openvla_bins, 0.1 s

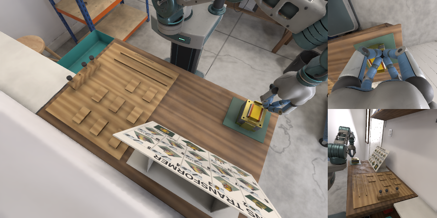R 401 -18 580, 0 43 90, 0 90 -43, 12, tips 0 -15 158, 15 0 157, 0 15 158, -15 0 158. Base. Camera 617, 1 -42 -91

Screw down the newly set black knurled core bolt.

128 128 128 128 147 167 18 128 128 128 128 128 128 128 128 128 128 128 128 128 128 128
